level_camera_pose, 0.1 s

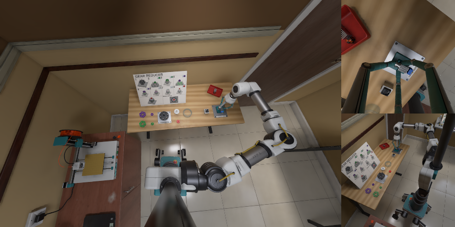R 443 926 415, -3 100 -1, 8 -1 -100, 21, tips 0 -15 199, 16 10 199, -15 9 199. Base. Camera 1753, -1 93 36, 100 1 0
R611731354497600499508499400021t500500500i500500500m500500500 B500500500

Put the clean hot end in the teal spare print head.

R611733354497600499508499400006t500502499i489498497m512498496
